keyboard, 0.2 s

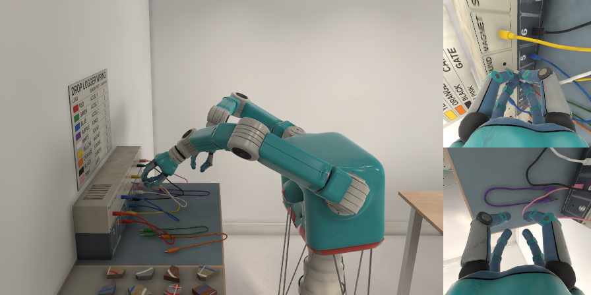R -81 543 1516, -35 94 -1, -68 -24 69, 32, tips 0 -23 123, 23 0 123, 0 23 123, -23 0 123. L -249 516 1297, -77 64 -3, 43 55 72, 4, tips 0 12 120, 3 0 118, 0 -5 118, -14 0 122. Base. Camera 650, 0 29 96, 100 -2 0

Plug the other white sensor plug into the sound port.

L> a5 f1 w1 e2 l1 x4
